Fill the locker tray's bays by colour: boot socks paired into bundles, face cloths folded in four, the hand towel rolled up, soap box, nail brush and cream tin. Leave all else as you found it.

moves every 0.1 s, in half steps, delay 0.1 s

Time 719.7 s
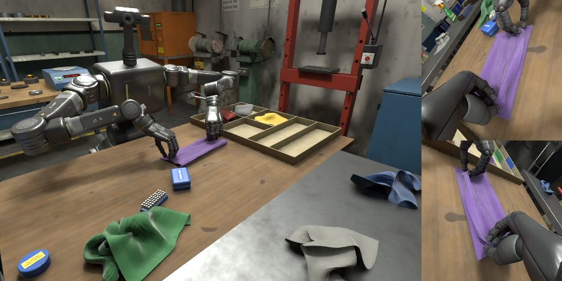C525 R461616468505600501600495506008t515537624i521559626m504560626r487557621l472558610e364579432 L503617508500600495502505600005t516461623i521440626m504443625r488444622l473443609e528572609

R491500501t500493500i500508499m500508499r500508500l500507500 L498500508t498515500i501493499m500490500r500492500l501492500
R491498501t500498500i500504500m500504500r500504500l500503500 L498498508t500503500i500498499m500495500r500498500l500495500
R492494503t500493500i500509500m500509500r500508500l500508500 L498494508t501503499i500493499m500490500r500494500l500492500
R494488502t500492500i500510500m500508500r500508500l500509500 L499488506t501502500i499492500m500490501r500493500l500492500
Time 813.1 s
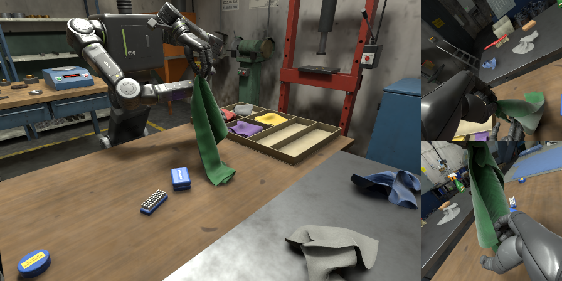C525 R511582472567549445437499422045t515517624i521577626m504577625r487576622l473577609e423562492 L495540463514598490419518555000t513457622i518442626m503444626r487451622l473449609e503523547

R521500484t500499500i500499500m500499500r500501500l500501500e519474492
R511500491t500499500m500499500e511484495
hold
hold
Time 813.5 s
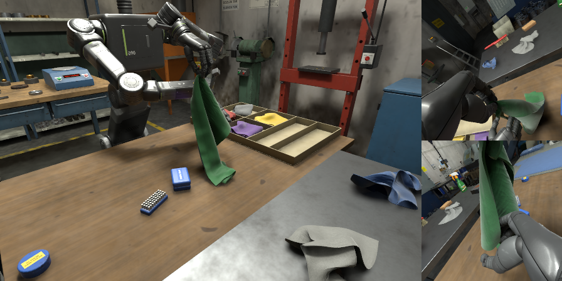C525 R515583468567549445437499422039t515520624i520574625m504575625r487574622l473576609e427556490 L495540463514598490419518555000t513457622i518442626m503444626r487451622l473449609e503523547

Rt500504500i501495500m500496500r500496500l500496500
Rt500505500i500497500m500499500r500494500l500495500
Rt500501500i500499500m500499500r500498500l500499500
Rt500502500i500498500m500499500r500497500l500498500
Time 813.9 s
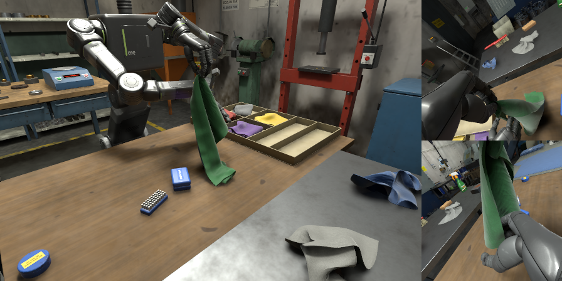C525 R515583468567550445437499422033t515523624i521571625m504572625r487571622l473572609e427556490 L495540463514598489419518555000t513457622i518442626m503444626r487451622l473449609e503523547

Rt501509498i500493499m500496499r500495500l500495500
Rt500503500i500496500m500496500r500495500l500496500
Rt500503500i500496500m500495500l500497500
Rt499498500i500501500m500501500r500498500l500498500
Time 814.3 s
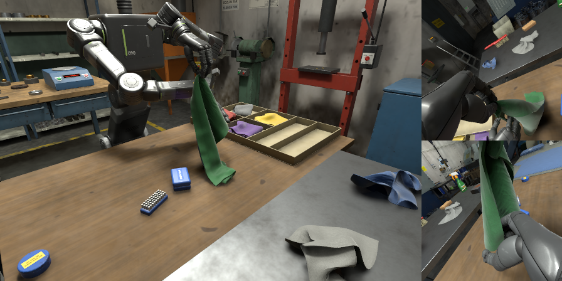C525 R515583468567550445437499422025t516528623i521567625m504569625r487567622l473569609e427556490 L495540463514598490419518555000t513457622i518442626m503444626r487451622l473449609e503523547

Rt500510497i500494498m500498499r500497500l500496500
Rt500499500i500499500m500501500r500500499l500499500
Rt501506499i500496499m500497500r500497500l500497500
Rt501511497i500494498m500496499r500498500
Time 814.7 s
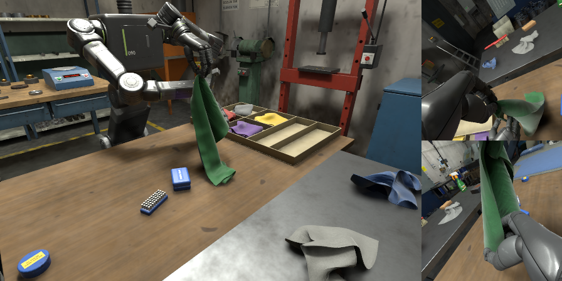C525 R515583468567550445437499422020t515531623i521564625m504568625r487564621l472566609e427556490 L495540463514598490419518555000t513457622i518442626m503444626r487451622l473449609e503523547

Rt501516496i500492498m500495499
Rt499494502i500504502m500501501r500502500l500502500
Rt499493503i500504502m500501501r500498500l500498500
Rt500494502i500502501m500500501r500497500l500497500
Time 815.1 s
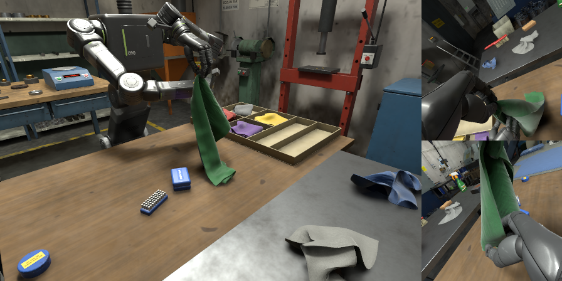C525 R515583468567550445437499422012t515537622i521562625m504565625r487563622l472565609e427556490 L495540463514598490419518555000t513457622i518442626m503444626r487451622l473449609e503523547

Rt501505499i500496499m500497499l500496500
Rt501513496i500493498m500495499r500498500
Rt499498501i500500501m500497500r500502500l500502500
Rt500499501i500501501m500500501r500499500l500499500
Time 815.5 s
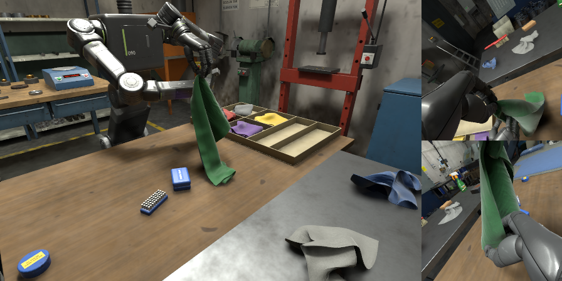C525 R515583468567550445437499422005t516540622i521558624m504562624r487560622l472562609e427556490 L495540463514598490419518555000t513457622i518442626m503444626r487451622l473449609e503523547

Rt500503500i500497500m500499500r500498500l500498500
Rt501508498i500495498m500498499r500496500l500496500
Rt501513495i500492497m500496498r500497500l500497500
Rt502517493i499490496m500494498r500497500
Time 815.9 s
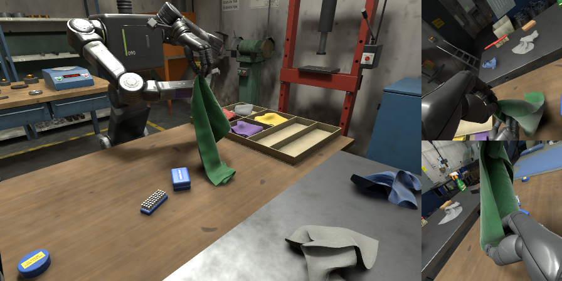C525 R515583468567550445437499422003t516541622i521558624m504561624r487558622l472560609e427556490 L495540463514598490419518555000t513457622i518442626m503444626r487451622l473449609e503523547

Rt502521490i499488495m500494498
Rt503522490i499487495m500494498l500499500
Rt503522489i500486495
Rt503522489m500494498l500499500
Rt503523489i499485494r500499500l500499500
Ri498484494l500499500
Rm501494498r500498500l500498500
Rm501493498
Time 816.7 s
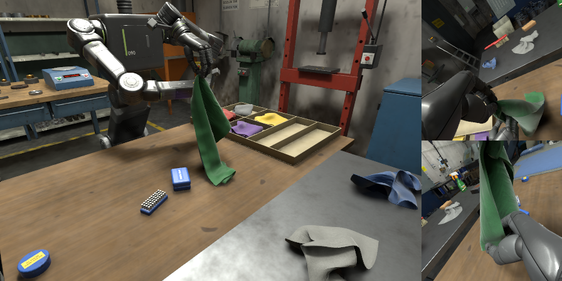C525 R515583468567550445437499422001t515542622i520559625m504558624r487555622l472557609e427556490 L495540463514598490419518555000t513457622i518442626m503444626r487451622l473449609e503523547

Ri500483494
Rt503524488
Rm500493497r500499500l500499500
Rt503525488
Ri498483493
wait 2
Rm501492497
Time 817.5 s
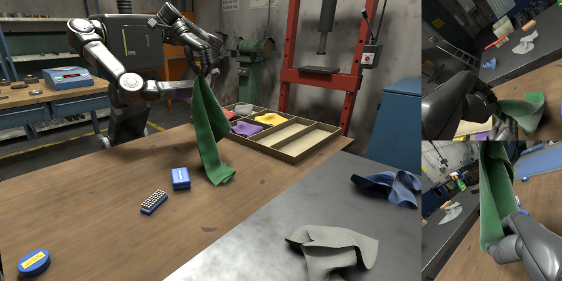C525 R515583468567550445437499422000t515542623i520558625m504557624r487553622l472554609e427556490 L495540463514598490419518555000t513457622i518442626m503444626r487451622l473449609e503523547

Ri500482493
R490490507500498500500r500499500 L502492499
R474478515500492500500t503525488l500499500 L507482496499500498500
R464470521500488500500e461522477 L510474493
R459466525500488500500e459530484 L512472492499500498500
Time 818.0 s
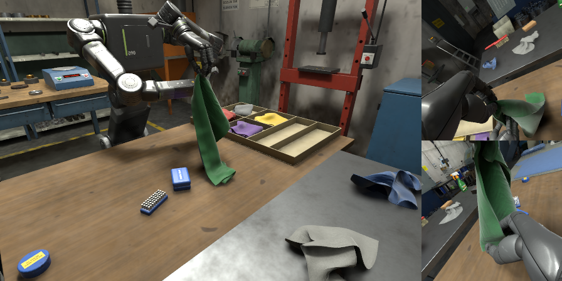C525 R514582469568550446438499421000t516542623i520558626m505557625r487552622l472554609e424557488 L496539463514598489418518555000t513457622i518442626m503444626r487451622l473449609e503522547

R459464529500488500500t503526487e461530492 L515472493499500496500
R461466528500488500500e463528495 L517472494
R464466526499488498500e466526499 L517472494
R465466520499488498500e467526500 L518474495499500498500
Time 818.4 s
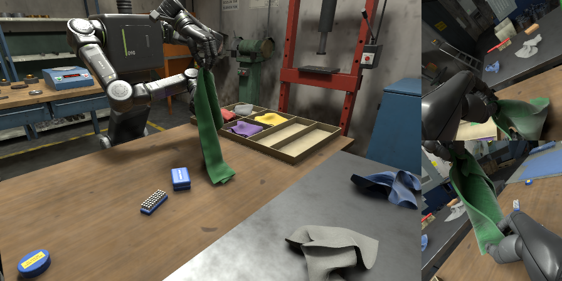C525 R505574475573550453447499415000t516542623i520558626m505557625r487552622l472554609e416563485 L500533461517598489419520555000t513457622i518442626m503444626r487451622l473449609e503518546

R467464512500486500500e465522497 L519472500498500497500
R469462504501478504500e459514481 L519472504498502497500
R469458496501472504500e456500462 L522470507498502497500
R470456491501470504500 L521470510498502497500
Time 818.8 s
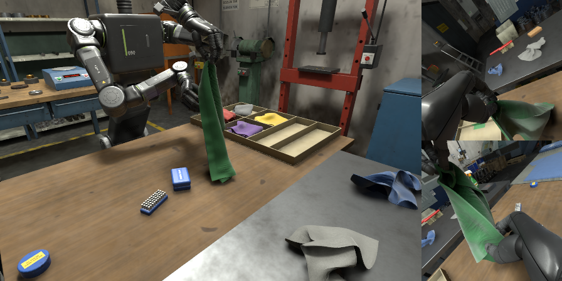C525 R498567478577551463457499410000t516542623i520558626m505557625r487552622l472554609e408567484 L504528460518598488420522555000t513457622i518442626m503444626r487451622l473449609e503515547

R471452488501470504500 L521470510496502498500
R470452486502470506500 L521472510496502498500
R471454488502470506500 L522474512498502497500
R473454489502470506500e455470453 L523472514498502497500
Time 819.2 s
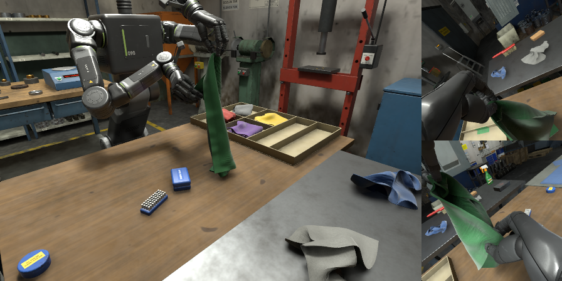C525 R492558476582554481478499403000t516542623i520558626m505557625r487552622l472554609e399565474 L509522461520597486421524556000t513457622i518442626m503444626r487451622l473449609e506513549

R476452489500472507500 L523474516498504497500
R481452489494474509500 L520476520496504498500
R487456487489476512500 L517482522494504499500
R490456485487478513500 L514482525494504502500
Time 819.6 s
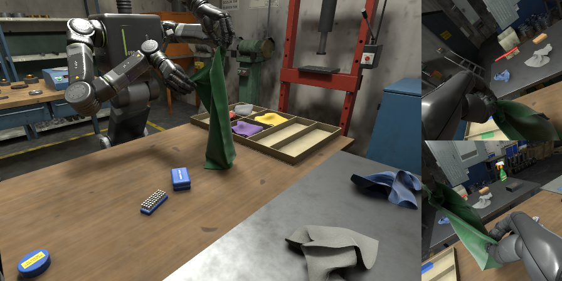C525 R488549474581559497498497400000t516542623i520558626m505556625r487552622l472554609e391558465 L513517464521596484423527558000t513457622i518442626m503444626r487451622l473449609e509511552

R490456485489478512500 L512482526494504502500
R489454483489478512500e482454464 L514482525494504502500
R491456482489478512500 L514484525496504501500
R491456482489478512500 L511486524496504501500
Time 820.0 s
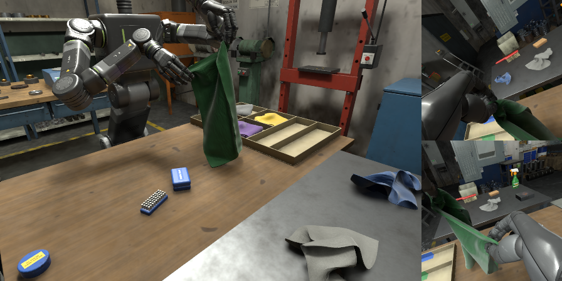C525 R485540470575566504515489402000t516542623i520558626m505556625r487552622l472554609e387550458 L517514468520596479424529559000t513457622i518442626m503444626r487451622l473449609e513512557

R492456481487478513500 L512484526493504500500
R495454484487476513500 L509484525494504502500
R498454487485478514500 L509486525496506501500
R500454488480482513500 L505490526494506502500e516502525
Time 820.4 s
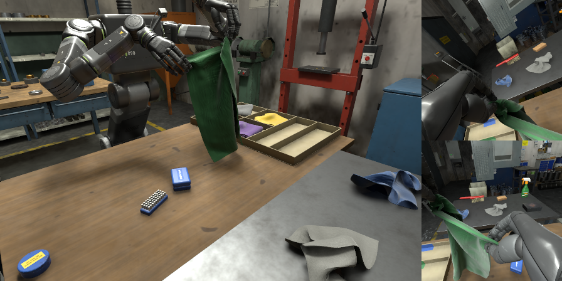C525 R484532467567573510532483407000t517542623i520558626m505556625r487552622l472554609e384541453 L519511473519595475426531560000t513457622i518442626m503444626r487451622l473449609e517513562

R503454491475484514500 L502492525493506500500
R505456492475484514500i500481493 L499490527491506501500
R505456492474486512500e508452490 L499488527492508503500
R503458493473486513500r500499500 L499490527494508502500
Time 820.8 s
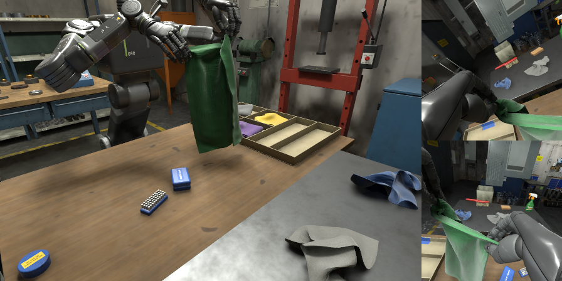C525 R484523464558581505546473415000t517542623i521558626m505556625r487552622l472554609e386532449 L519509477517594469429533562000t513457622i518442626m503444626r487451622l473449609e520515568

R505456492473486513500t501527487m500492497l500499500 L497492525493508500500
R505458492474484515500i496482492 L497494525493506500500
R505458490475484514500 L499492527492506503500
R503458491474484512500i496481492r500499500 L499492527492508503500
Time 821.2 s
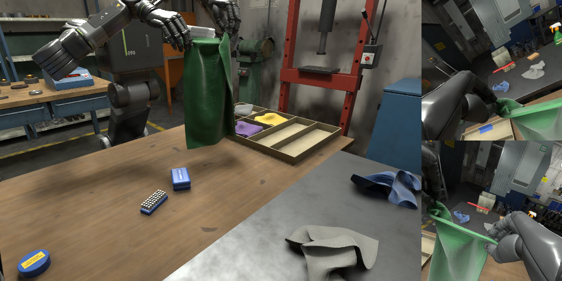C525 R485515461550587495557462427000t519542623i523557626m505556625r487551622l472553609e388523448 L519508482515592464432536563000t513457622i518442626m503444626r487451622l473449609e523517573

R503466493479488509500 L500494522
R500482500489494505500t502527486
L498498504
R497498499
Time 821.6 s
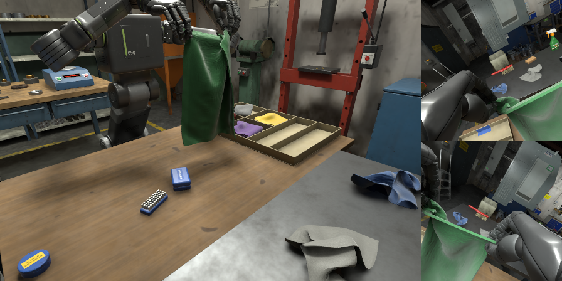C525 R486508460545588487566457438000t516543623i518558626m505555625r487550622l472553609e389517447 L519507485513591460434538565000t513457622i518442626m503444626r487451622l473449609e524519578

hold
hold
hold
hold
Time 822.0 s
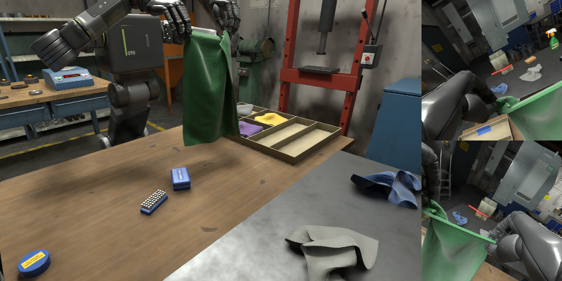C525 R486509459545588486566457438000t516543623i518558626m505555625r487550622l472553609e389517447 L519507485512591460433537565000t513457622i518442626m503444626r487451622l473449609e524519577

hold
hold
hold
hold
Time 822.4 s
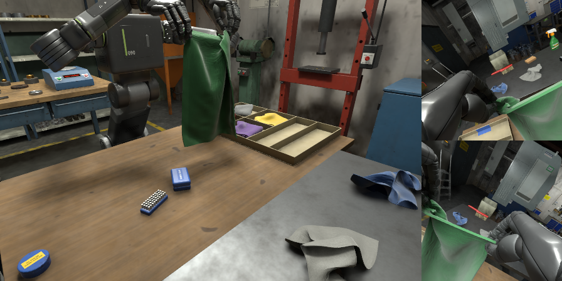C525 R486508459545588486566457438000t516543623i518558626m505555625r487550622l472553609e389517447 L519507485512591460433537565000t513457622i518442626m503444626r487451622l473449609e524519577

hold
hold
hold
hold
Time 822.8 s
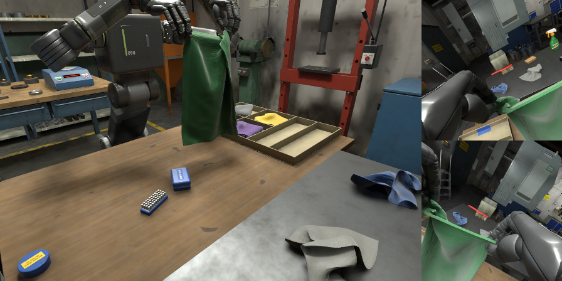C525 R486509459545588486566457438000t516543623i518558626m505555625r487550622l472553609e389517447 L519507485512591460433537565000t513457622i518442626m503444626r487451622l473449609e524519577

hold
hold
hold
hold
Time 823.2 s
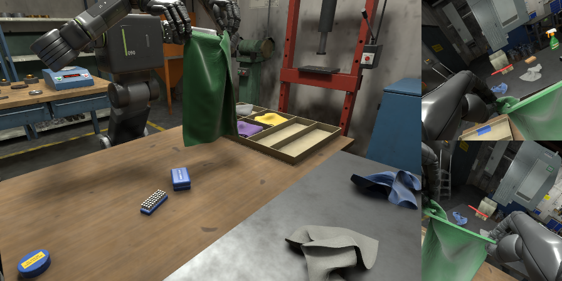C525 R486509459545588486566457438000t516543623i518558626m505555625r487550622l472553609e389517447 L519507485512591460433537565000t513457622i518442626m503444626r487451622l473449609e524519577

hold
hold
hold
hold
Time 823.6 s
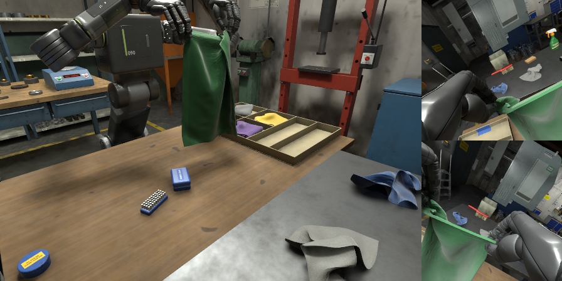C525 R486509459545588486566457438000t516543623i518558626m505555625r487550622l472553609e389517447 L519507485512591460433537565000t513457622i518442626m503444626r487451622l473449609e524519577

hold
hold
hold
hold
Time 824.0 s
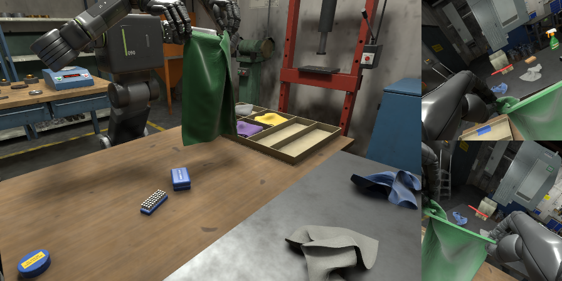C525 R486509459545588486566457438000t516543623i518558626m505555625r487550622l472553609e389517447 L519507485512591460433537565000t513457622i518442626m503444626r487451622l473449609e524519577

hold
hold
hold
hold
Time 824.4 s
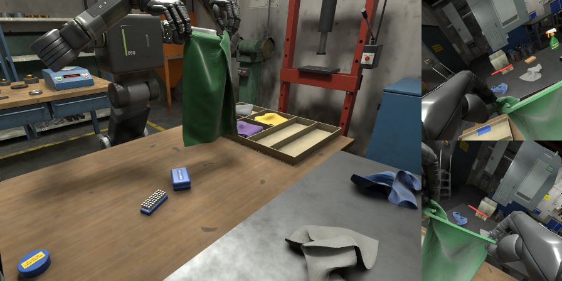C525 R486509459545588486566457438000t516543623i518558626m505555625r487550622l472553609e389517447 L519507485512591460433537565000t513457622i518442626m503444626r487451622l473449609e524519577

hold
hold
hold
hold
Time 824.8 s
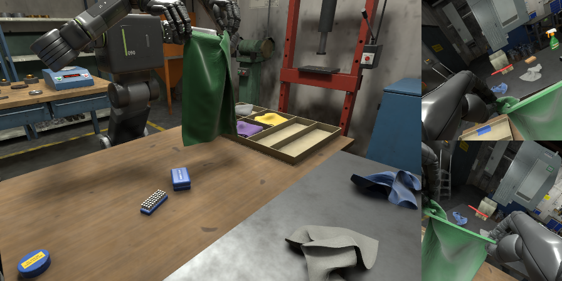C525 R486509459545588486566457438000t516543623i518558626m505555625r487550622l472553609e389517447 L519507485512591460433537565000t513457622i518442626m503444626r487451622l473449609e524519577

hold
hold
hold
hold
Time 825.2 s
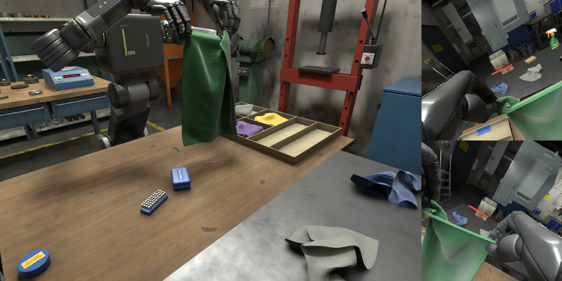C525 R486509459545588486566457438000t516543623i518558626m505555625r487550622l472553609e389517447 L519507485512591460433537565000t513457622i518442626m503444626r487451622l473449609e524519577

hold
hold
L498500504498500501500
R503496501498502501500 L495510503492492505500
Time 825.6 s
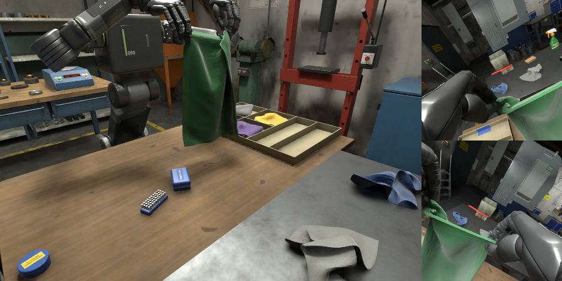C525 R486509459545588486566457438000t516543623i518558626m505555625r487550622l472553609e389517447 L519507485512591460433537565000t513457622i518442626m503444626r487451622l473449609e524519577

R506494498497504502500 L491522504486484511500
R506494498495506503500 L489528505484480515500
R506494498494506502500 L487530506485480517500
R506494498494506502500 L489530505485480517500
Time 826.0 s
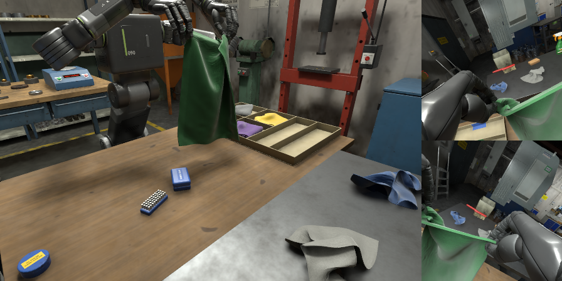C525 R487508458543589484565457437000t516543623i518558626m505555625r487550622l472553609e391516448 L517511485510588454425537555000t513457622i518442626m503444626r487451622l473449609e523524578

R506496498497506502500 L489528505487478516500
R508496497497506502500 L489528505485478514500
R508494497494506502500 L487528506484478515500
R506494498494506502500 L486530504484480515500
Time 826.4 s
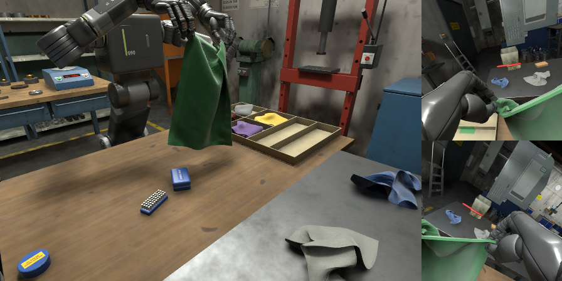C525 R488508457541589479563456436000t516543623i518558626m505555625r487550622l472553609e394515448 L515518486508584446414533539000t513457622i518442626m503444626r487451622l473449609e521531577

R506496498495506503500 L486530504484478515500
R506498498495506503500 L484532501484476513500
R506496498 L481534496482474509500
R506496498497504502500 L478534493483474506500e476532482
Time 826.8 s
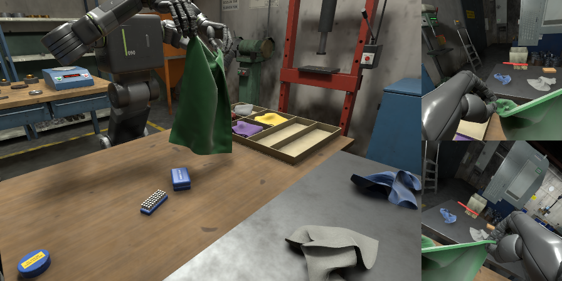C525 R490507456538589474561455435000t516543623i518558626m505555625r487550622l472553609e397513449 L513523486508578438406527523000t512457622i518442626m503444626r487451622l473449609e517539575

R505496497497504502500 L476536492482474505500e476532482
R506498498497504502500 L477536494482474505500e471532481
R504498499497506502500 L478536495480474506500e468534480
R506496501497506502500 L477536494481472508500e467532479
